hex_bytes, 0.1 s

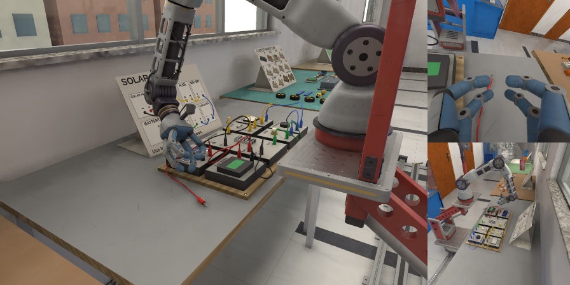R -66 354 733, 38 59 -71, -67 -36 -65, 22, tips 18 -20 131, 18 18 128, -18 18 147, -18 -18 147. Base. Camera 451, 0 37 93, 100 1 0

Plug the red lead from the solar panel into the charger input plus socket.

8058018638188468CFD30800800800800800800800800800800800800800800800
